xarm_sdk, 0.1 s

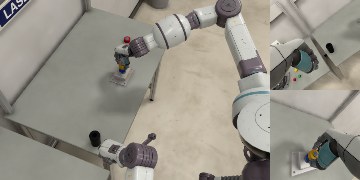R 751 -475 101, -1 0 -100, 76 -65 -1, 34, tips 22 29 153, 30 85 155, 6 81 155. L 618 111 224, 1 -1 -100, -98 22 -1, 0, tips 21 -51 153, 30 -66 154, 6 -64 154. Camera 479 463 1243, 11 -56 -82, -97 -25 4
right.set_servo_cartesian([750.9, -475.3, 101.3, -179.5, 0.1, 49.4])
right.set_gripper_position(242)
right.move_thumb(21.9, 28.7, 153.1)
right.move_index(30.3, 84.9, 154.8)
right.move_middle(5.6, 80.9, 154.6)
left.set_servo_cartesian([617.8, 111.1, 224.2, -179.5, -0.2, -102.7])
left.set_gripper_position(0)
left.move_thumb(21.0, -50.9, 153.1)
left.move_index(29.7, -66.2, 154.3)
left.move_middle(6.0, -63.6, 153.9)

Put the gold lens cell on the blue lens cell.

right.set_servo_cartesian([751.0, -474.8, 96.9, -179.6, -0.1, 49.5])
right.set_gripper_position(135)
right.move_thumb(22.7, 38.8, 151.2)
right.move_index(30.0, 78.0, 153.3)
right.move_middle(5.9, 77.4, 153.4)
left.set_servo_cartesian([617.4, 111.1, 224.4, -179.4, -0.2, -102.7])
left.move_thumb(21.3, -53.0, 152.6)
left.move_index(29.6, -64.0, 154.3)
left.move_middle(6.0, -63.6, 153.8)
